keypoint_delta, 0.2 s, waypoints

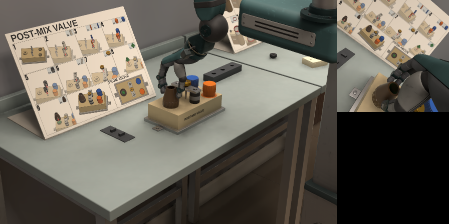R 16 631 1447, -8 99 -8, -69 0 73, 36, tips 10 21 124, 22 71 125, 4 74 124. Base. Camera 731, 1 43 90, 100 -1 0

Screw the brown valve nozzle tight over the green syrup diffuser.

R500500500497500503503500496t500500500i500500500m500498500 B500500500
